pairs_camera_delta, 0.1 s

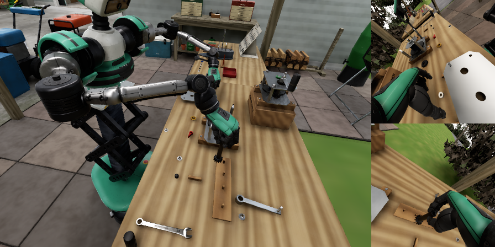R 121 60 617, -5 78 62, 94 25 -24, 7, tips 16 35 124, 24 57 125, 7 58 125, -10 43 56, -22 41 51. L 143 -201 1147, -5 78 62, 1 -62 78, 61, tips 15 4 124, 15 -99 125, 6 -44 74, -10 -40 66, -21 -39 60. Base. Camera 1447, 5 -78 -62

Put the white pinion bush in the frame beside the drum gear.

R: position x=+0 y=-1 z=+0 rotation rx=+0.1 ry=-0.1 rz=-0.1 grip=-7 thumb thumb_x=+3 thumb_y=+12 thumb_z=-4 index index_x=-2 index_y=-10 index_z=-4 middle middle_x=+0 middle_y=-3 middle_z=-2 ring ring_x=+0 ring_y=+0 ring_z=+0 little little_x=+1 little_y=+0 little_z=+0 | L: position x=+0 y=+0 z=+0 grip=+10 thumb thumb_x=+0 thumb_y=+7 thumb_z=-2 index index_x=+0 index_y=-6 index_z=-2 middle middle_x=+0 middle_y=+0 middle_z=+0 ring ring_x=+0 ring_y=+0 ring_z=+0 little little_x=+0 little_y=+0 little_z=-1 | base forward=+0 left=+0 turn_left=+0.0
